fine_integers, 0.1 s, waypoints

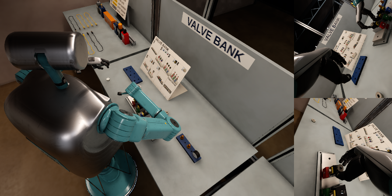R 405 -61 108, 0 -1 -100, 94 33 0, 29, tips 14 25 125, 24 69 125, 6 69 125. L 480 259 173, 50 -19 -84, -45 78 -44, 35, tips 15 -22 124, 24 -71 125, 7 -72 126. Base. Camera -153 -455 977, 53 30 -79, 50 -87 0
40477,-6073,10776,18140,25574,-91,2945,1425,2456,12457,2394,6886,12539,632,6916,12549,47962,25882,17255,-7897,25322,-4742,3462,1525,-2199,12422,2368,-7147,12532,670,-7174,12558,0,0,0

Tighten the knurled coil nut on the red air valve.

40420,-6146,10780,9302,29978,-28,2894,1507,2461,12456,2394,6936,12538,631,6935,12547,47965,25858,17259,-7913,25280,-4633,3463,1538,-2176,12424,2364,-7117,12521,667,-7179,12554,-8,12,-3
